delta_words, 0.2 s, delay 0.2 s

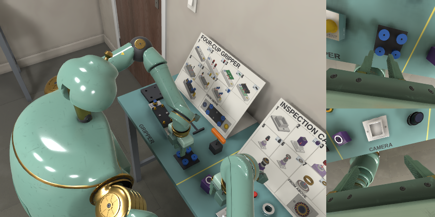R 184 832 372, -1 100 0, 50 0 -87, 110. L 67 970 674, 1 100 0, 50 0 -86, 33. Base. Camera 1828, 0 73 68, 100 0 0

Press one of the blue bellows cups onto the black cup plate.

R right 0 L down 19 away 2 B500500500
